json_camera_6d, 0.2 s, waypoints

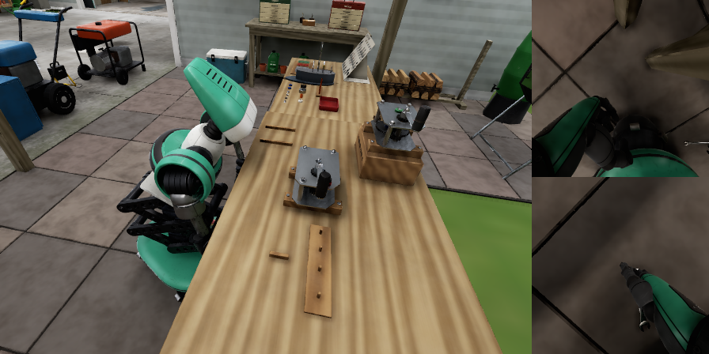R -79 624 1419, 15 9 99, 2 100 -9, 27, tips 55 104 74, 26 141 100, 4 151 104, -17 145 97, -40 123 85. L -169 128 1718, -19 90 -39, -4 -41 -91, 21, tips 17 -22 107, 17 -72 108, 6 -44 74, -10 -40 66, -22 -39 59. Base. Camera 1447, 5 -78 -62
{"right": {"position": [-0.079, 0.624, 1.419], "rotation": [0.989, -0.029, -0.145, 0.016, 0.996, -0.092], "gripper": 0.027, "thumb": [0.055, 0.104, 0.074], "index": [0.026, 0.141, 0.100], "middle": [0.004, 0.151, 0.104], "ring": [-0.017, 0.145, 0.097], "little": [-0.040, 0.123, 0.085]}, "left": {"position": [-0.169, 0.128, 1.718], "rotation": [0.981, 0.155, -0.115, -0.044, -0.405, -0.913], "gripper": 0.021, "thumb": [0.017, -0.022, 0.107], "index": [0.017, -0.072, 0.108], "middle": [0.006, -0.044, 0.074], "ring": [-0.010, -0.040, 0.066], "little": [-0.022, -0.039, 0.059]}, "base": [0.000, 0.000, 0.000]}

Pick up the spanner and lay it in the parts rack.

{"right": {"position": [-0.080, 0.624, 1.419], "rotation": [0.989, -0.026, -0.144, 0.015, 0.997, -0.077], "gripper": 0.029, "thumb": [0.055, 0.104, 0.074], "index": [0.026, 0.143, 0.097], "middle": [0.004, 0.153, 0.103], "ring": [-0.017, 0.145, 0.097], "little": [-0.040, 0.123, 0.085]}, "left": {"position": [-0.169, 0.128, 1.717], "rotation": [0.981, 0.158, -0.113, -0.042, -0.396, -0.917], "gripper": 0.021, "thumb": [0.017, -0.023, 0.107], "index": [0.016, -0.072, 0.108], "middle": [0.006, -0.044, 0.074], "ring": [-0.010, -0.040, 0.066], "little": [-0.021, -0.039, 0.059]}, "base": [0.001, 0.000, 0.000]}
